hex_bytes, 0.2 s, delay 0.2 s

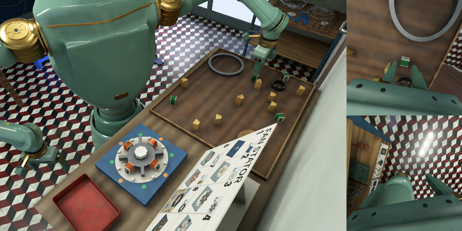R -468 827 446, 0 100 0, -100 0 1, 110. L 361 605 786, 0 100 -1, 60 1 80, 38. Base. Camera 1491, 1 75 66, 100 -1 0

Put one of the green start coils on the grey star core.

8008008008008008000008037FB817800800800A6A800800800
